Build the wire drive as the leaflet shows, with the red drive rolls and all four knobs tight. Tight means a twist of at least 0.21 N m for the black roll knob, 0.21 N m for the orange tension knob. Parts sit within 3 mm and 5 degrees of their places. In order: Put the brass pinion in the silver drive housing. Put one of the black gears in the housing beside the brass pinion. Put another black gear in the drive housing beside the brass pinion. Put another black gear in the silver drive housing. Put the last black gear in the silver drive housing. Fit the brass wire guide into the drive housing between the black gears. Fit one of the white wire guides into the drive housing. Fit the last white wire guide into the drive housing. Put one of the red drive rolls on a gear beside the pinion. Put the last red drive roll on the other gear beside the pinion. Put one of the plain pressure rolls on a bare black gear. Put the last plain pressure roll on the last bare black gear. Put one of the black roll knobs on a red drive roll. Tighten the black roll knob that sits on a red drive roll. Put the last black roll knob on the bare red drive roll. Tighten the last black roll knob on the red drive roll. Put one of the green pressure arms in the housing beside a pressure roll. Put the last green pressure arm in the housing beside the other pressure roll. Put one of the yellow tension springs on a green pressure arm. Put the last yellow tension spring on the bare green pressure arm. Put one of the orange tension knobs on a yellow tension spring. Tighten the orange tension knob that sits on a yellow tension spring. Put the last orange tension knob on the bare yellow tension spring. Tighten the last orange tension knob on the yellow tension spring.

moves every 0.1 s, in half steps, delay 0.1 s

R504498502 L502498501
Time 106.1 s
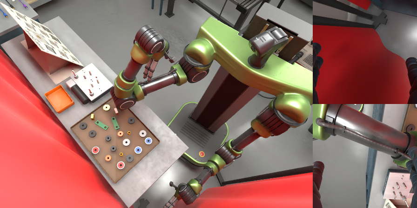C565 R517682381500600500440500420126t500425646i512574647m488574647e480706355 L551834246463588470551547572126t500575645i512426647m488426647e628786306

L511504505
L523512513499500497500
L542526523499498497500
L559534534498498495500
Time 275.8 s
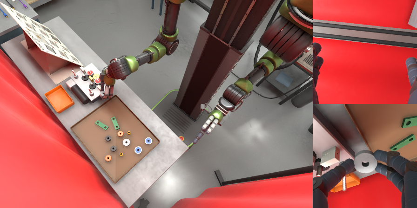C565 R448727373471592475553494415030t500476645i512522646m488523646e529700430 L564697306434493426495600495126t500575645i512426647m488426647e665667404

R415486563553410466500
R426494556541420468500
R443506545526436475500
R463514531514458486500
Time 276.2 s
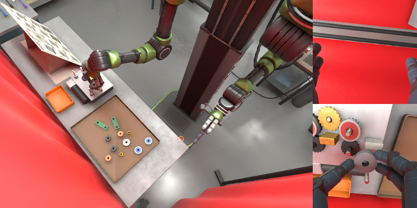C565 R435725384497600496588501452030t500476645i512522646m488523646e518699423 L564697306433493426495600495126t500575645i512426647m488426647e665667404

hold
R495502507502492501500
hold
hold
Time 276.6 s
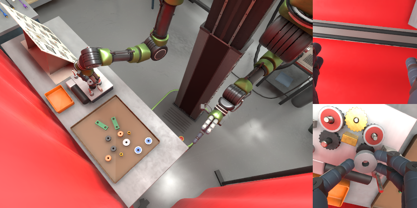C565 R431727387502600499593498464030t500476645i512522646m488523646e517698423 L564697306434493426495600495126t500575645i512426647m488426647e665667404

hold
R501504498
R503510499
R503514499
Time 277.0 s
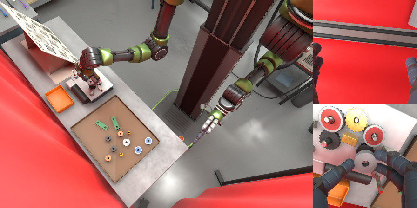C565 R431728387501600500594499465030t500476645i512522646m488523646e517699423 L564697306434493426495600495126t500575645i512426647m488426647e665667404

R503512499
hold
hold
R500500500
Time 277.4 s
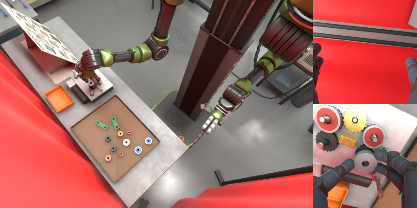C565 R432730386501600500594499465030t500476645i512522646m488523647e518699424 L564697306434493426495600495126t500575645i512426647m488426647e665667404

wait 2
R502506501
R502512501
R502512501
Ri500494499m500493498
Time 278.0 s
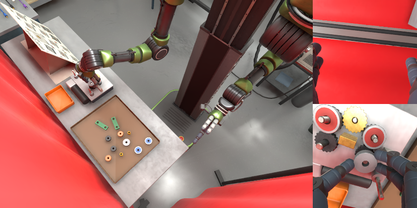C565 R432731386501600499594499465030t500476645i512522646m488523647e518699424 L564697306434493426495600495126t500575645i512426647m488426647e665667404

hold
hold
Rt500506499i500495499m500495499
Rt500502500i500498500m500498500
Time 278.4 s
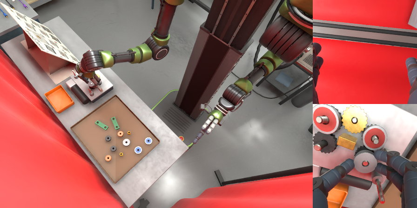C565 R432732386501600499594499465030t500476645i512522647m488523646e519699424 L564697306434493426495600495126t500575645i512426647m488426647e665667404

Rt500499500i500501500m500501500
R500500500t500498500i500502500m500502500
Rt500497500i500503500m500503500
hold
